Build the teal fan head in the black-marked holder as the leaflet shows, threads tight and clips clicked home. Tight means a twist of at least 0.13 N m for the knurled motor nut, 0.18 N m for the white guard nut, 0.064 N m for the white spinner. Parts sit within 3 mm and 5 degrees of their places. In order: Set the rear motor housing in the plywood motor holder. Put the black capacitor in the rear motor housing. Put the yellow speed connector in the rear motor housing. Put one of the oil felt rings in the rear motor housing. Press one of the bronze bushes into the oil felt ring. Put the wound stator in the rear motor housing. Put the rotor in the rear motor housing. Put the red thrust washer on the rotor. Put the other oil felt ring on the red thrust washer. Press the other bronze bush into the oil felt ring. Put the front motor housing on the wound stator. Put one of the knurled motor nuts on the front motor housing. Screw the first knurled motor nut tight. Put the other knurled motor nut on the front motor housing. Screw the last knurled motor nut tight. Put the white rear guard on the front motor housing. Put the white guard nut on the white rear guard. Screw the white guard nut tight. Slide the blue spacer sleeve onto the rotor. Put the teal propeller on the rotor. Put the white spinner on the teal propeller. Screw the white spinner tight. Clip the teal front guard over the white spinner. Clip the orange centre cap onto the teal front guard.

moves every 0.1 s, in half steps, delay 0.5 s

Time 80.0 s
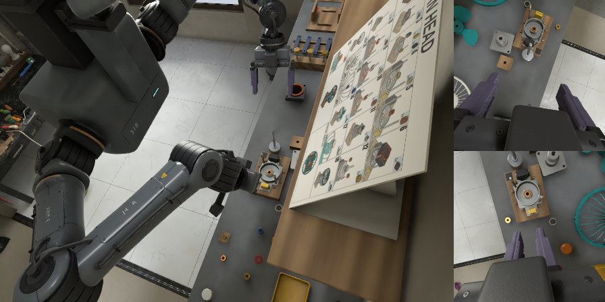C558 R473680330519593533589497455037e399609258 L497674401491587452402500519094e477615505

hold
hold
hold
hold
L509516516507484507490
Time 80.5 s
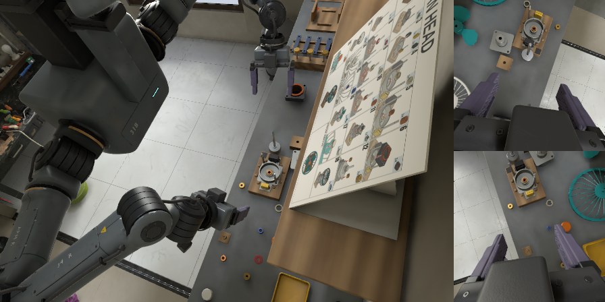C558 R464673316526587543585500448092e378616252 L497674401491587452402500519094e477615505

L518536532516466515500
L528552548525450521500
L536562560530436524500e508500491
L539568566531428520500
L540566568532428516500
L540566568532426514500
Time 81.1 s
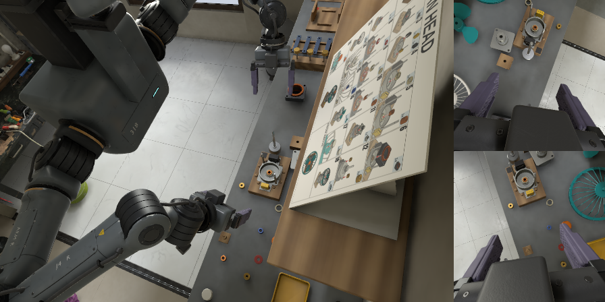C558 R463674316526587543585500448094e379615252 L499676403491589455401495510094e477616505

L541564567530426512500
L539564566527426507500e513508486
R500500500 L537562562526428503500
L530550548522442500500
L520536534516460499500
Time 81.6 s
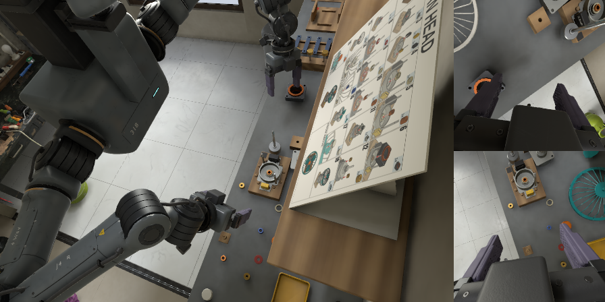C558 R463674316526587542585500448094e379615252 L508694421495597477418483446084e480618503

L511518518509478498500
hold
hold
hold
L498524500
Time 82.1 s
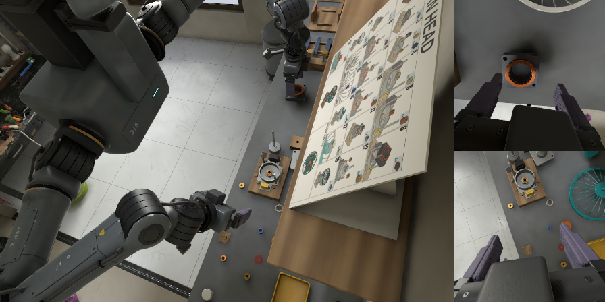C558 R464674316526587542585500448094e379615252 L518710437498600498468498405084e484621498

L498548500
L496552499
L498542498
L500526500e503502496
Re500494502
